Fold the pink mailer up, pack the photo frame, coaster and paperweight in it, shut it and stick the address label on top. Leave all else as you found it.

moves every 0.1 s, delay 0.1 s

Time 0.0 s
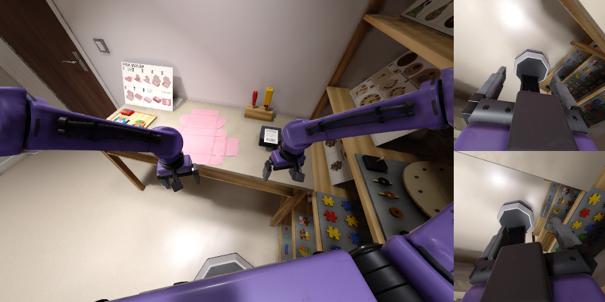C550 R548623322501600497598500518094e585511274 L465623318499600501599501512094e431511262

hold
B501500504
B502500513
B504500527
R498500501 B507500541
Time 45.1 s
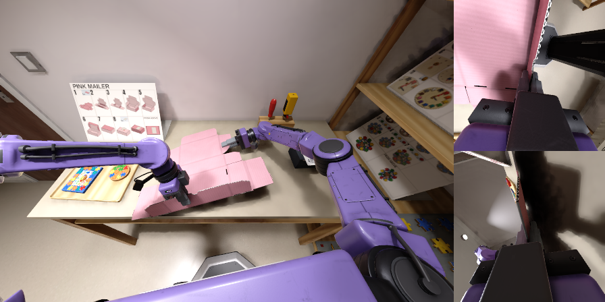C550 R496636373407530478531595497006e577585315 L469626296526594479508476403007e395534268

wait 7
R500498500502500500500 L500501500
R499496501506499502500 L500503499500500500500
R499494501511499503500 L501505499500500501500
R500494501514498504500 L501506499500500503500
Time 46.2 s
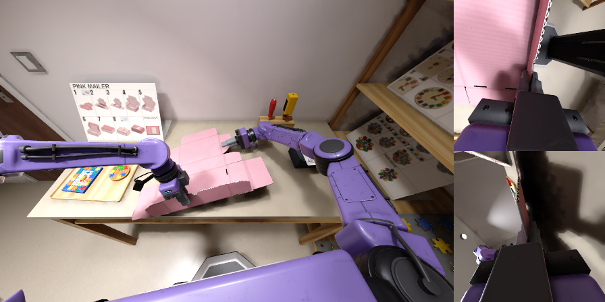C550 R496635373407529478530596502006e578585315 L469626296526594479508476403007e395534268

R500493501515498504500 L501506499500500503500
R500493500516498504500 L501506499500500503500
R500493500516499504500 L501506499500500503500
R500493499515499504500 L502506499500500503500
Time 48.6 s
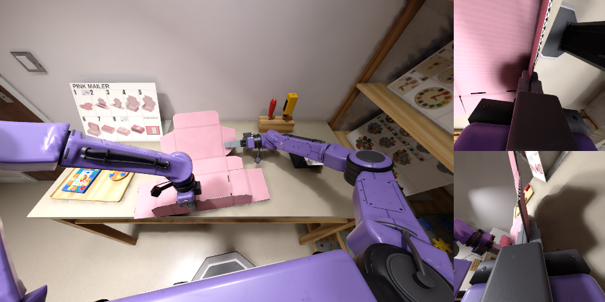C550 R499629366401517497509568573006e598587306 L472641297505599484510484402007e413532279

L500499501501500500500
hold
hold
R500500498502500500500
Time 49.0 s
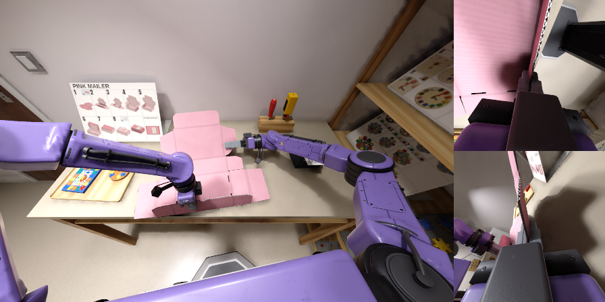C550 R500629366401516497509568573006e598587306 L472641297505599485510485402007e413532279

R500498496503499500500 L500499501502499500500
R501497495505499501500 L501499501503499500500
R501496494506499501500 L501499501503499501500
R501496493507499501500 L501499501503499501500
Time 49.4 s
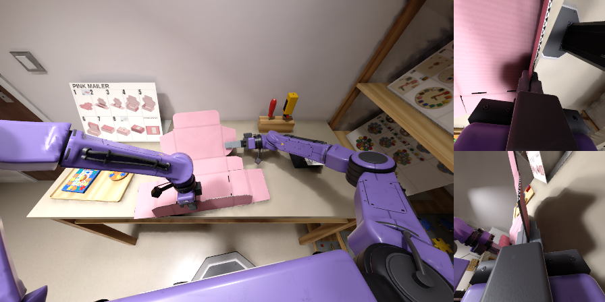C550 R500628365401516498509565576006e600588305 L472641297505599487510487401007e414531278

R501496493507499501500 L501499501503499500500
R502497493506498501500 L502499501504499500500
R501497493506498501500 L502499502504499500500
R501497493506499501500 L502499502504499501500
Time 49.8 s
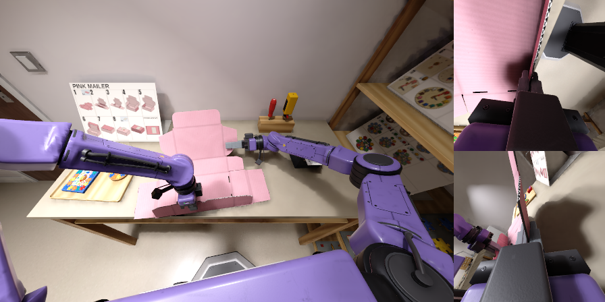C550 R501627363401514499507559581006e602588303 L473642297504599490510490401007e415530278

R501497493506499500500 L502499502504500501500
R502497492506499500500
R501497491506498500500 L502499503504499500500e503496499
R501497491506498501500 L501499503504499500500
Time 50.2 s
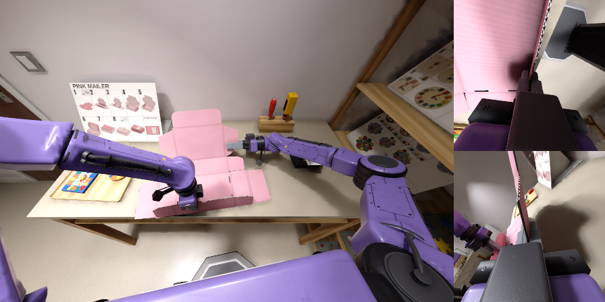C550 R502625361401513500507552585006e604588301 L473642297503600494510493401007e417528278

R501497492506498501500 L502499503505499501500
R502497492506498501500 L502499503505499501500
R502496492507498501500 L502499503505499501500
R502496492507498501500 L502499502505499501500
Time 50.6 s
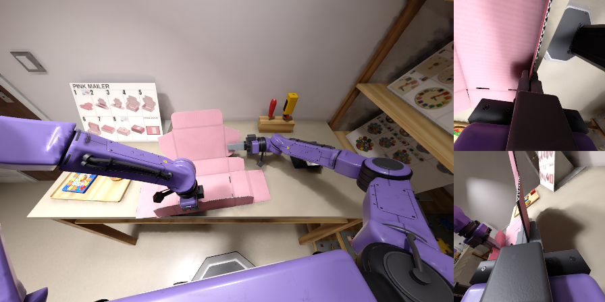C550 R503624359401511500505545589006e606588300 L474643298503600499510498401007e419527277

R501497493507498501500 L502499501505499501500
R501497493507498501500 L502499501504499501500
R501498492508498501500 L502500502504499501500
R502498492508499501500 L501500503504500501500
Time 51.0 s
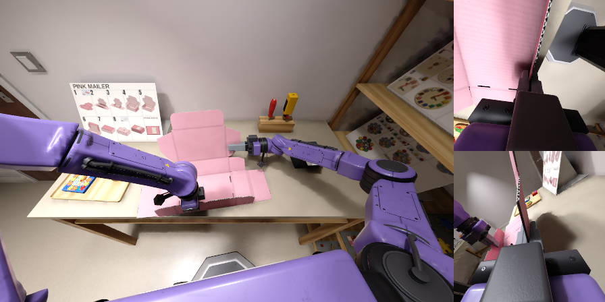C550 R504623357400509499503536593006e607588299 L474643298502600503510503401007e422525276

R502498493508499501500 L501500503504500501500
R502498493507499501500 L501499503503499501500
R502498493507498501500 L502499503503499501500
R503498493507498501500 L502500503
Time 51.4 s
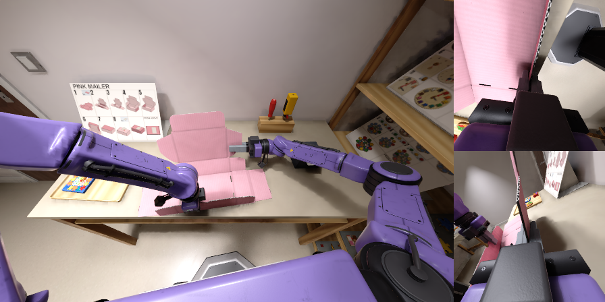C550 R505622355400508500502527596006e609589297 L475643298502600507510507401007e424523276

R503498493507498501500 L502500503
R502499492508499501500 L502500503
R502499492508499502500 L502500503
R502500493507499502500 L502500503
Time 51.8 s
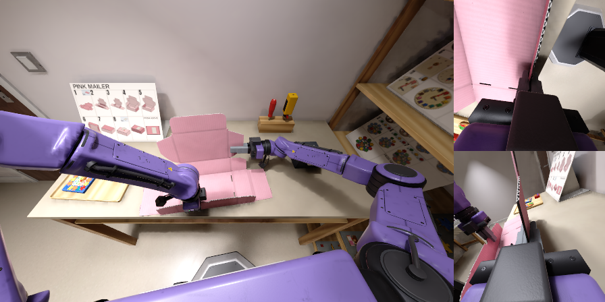C550 R506622353400506499500517599006e611589295 L475643299502600508510508401007e425523276

R503499493507499502500 L502499504501499501500
R502500493507499502500 L502499504
R502500493507499502500 L501499504
R501500493507498501500 L501500503
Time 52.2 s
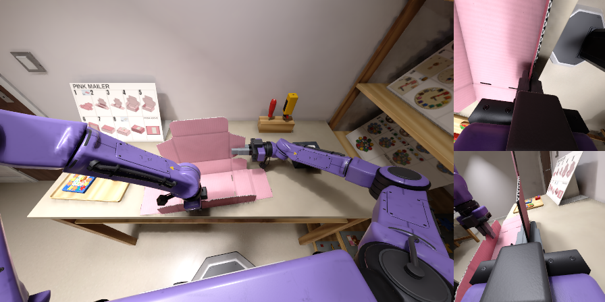C550 R507622350400504499499507600006e612590294 L476643300501600509510508401007e426523276

R501500494505499501500
R500500496 L500500502
hold
hold
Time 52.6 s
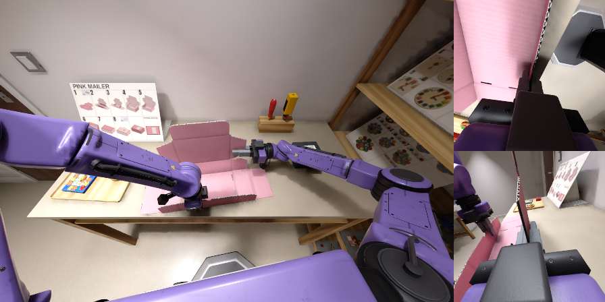C550 R507622349400504498499501600006e613590293 L476643300501600509510509401007e426524276

hold
R499500499500499500500
R499500497502499500500
R500499494503499501500
R501499492504499501500 L500500501501499501500
